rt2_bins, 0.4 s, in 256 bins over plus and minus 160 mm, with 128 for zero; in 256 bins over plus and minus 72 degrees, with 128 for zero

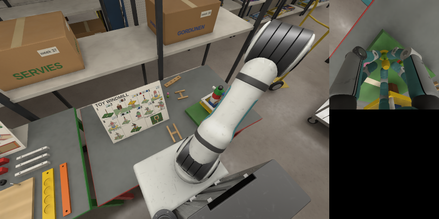R 216 -312 70, 12 1 -99, 98 -14 12, 31, tips 0 -23 146, 22 -7 146, 14 19 146, -13 19 146, -22 -7 146. Base. Camera 3 152 888, 49 -25 -83, -46 -89 0

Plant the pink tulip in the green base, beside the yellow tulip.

0 124 132 147 127 125 129 204 128 128 128 128 128 128 128 128 128 128 128 128 128 128 128 128 128 128
